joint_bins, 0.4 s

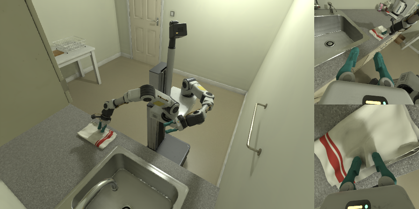R joints 109 40 -42 98 73 45 92, -305 -548 934, -12 -51 -85, -97 23 0, 26. L joints -32 84 103 59 143 -59 -56, 155 -417 1113, -72 -60 -35, -65 76 4, 36. Torso joints 621. Camera 415 -995 1837, -38 66 -65, 85 52 3

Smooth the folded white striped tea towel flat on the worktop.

128 129 129 128 129 128 127 57 128 128 128 128 128 128 128 127 128
